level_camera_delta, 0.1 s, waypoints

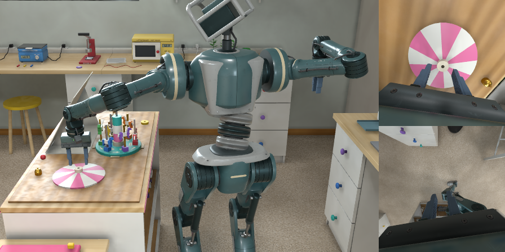R 570 607 1927, 0 100 0, 25 0 -97, 24. L -439 812 1611, 0 100 0, -99 0 -13, 50. Base. Camera 887, 0 38 93, 100 0 0

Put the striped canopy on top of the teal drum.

R500500500500499499500 L498502498500500500500 B500500500
